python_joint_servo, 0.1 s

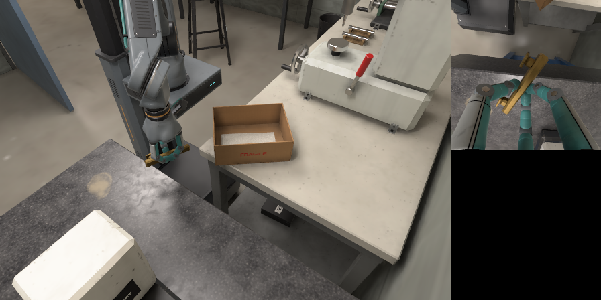R joints 44 29 101 -17 59 -36, 411 -339 184, -1 -1 -100, 92 -40 0, 8, tips 0 -20 146, 4 4 145, -9 5 144. Torso joints 496. Camera 866 -655 771, -43 53 -73, 80 60 -3
arm.servo_j([0.763, 0.503, 1.755, -0.288, 1.030, -0.621])
arm.gripper.move(0.008)
arm.move_thumb(0.000, -0.020, 0.146)
arm.move_index(0.004, 0.004, 0.145)
arm.move_middle(-0.009, 0.005, 0.144)
torso.move(0.496)

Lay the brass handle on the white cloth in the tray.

arm.servo_j([0.627, 0.436, 1.883, -0.256, 0.957, -0.346])
arm.gripper.move(0.000)
arm.move_thumb(0.000, -0.001, 0.136)
arm.move_index(-0.004, -0.013, 0.135)
arm.move_middle(-0.003, -0.004, 0.139)
